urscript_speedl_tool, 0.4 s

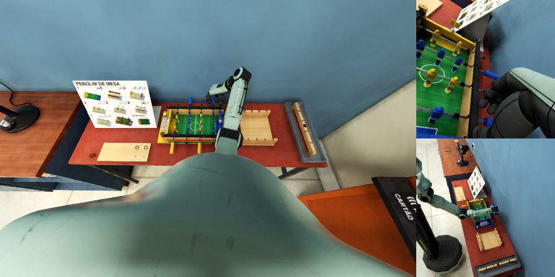R 49 694 624, 0 100 0, -92 0 38, 34, tips 20 32 148, 31 86 150, 8 85 150, -13 48 79. Base. Head 10 62. Camera 807, 0 88 47, 100 0 0

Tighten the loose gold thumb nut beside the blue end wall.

speedl(in_tool([-0.024, 0.002, -0.001, 0.00, 0.00, 0.00]), a=5)
rq_move(163)
set_thumb([-0.002, -0.012, 0.001])
set_index([0.000, 0.000, 0.000])
set_middle([0.000, 0.000, 0.000])
set_ring([0.000, 0.000, 0.000])
set_base([0.000, 0.000, 0.000])
set_head([0.00, 0.00])
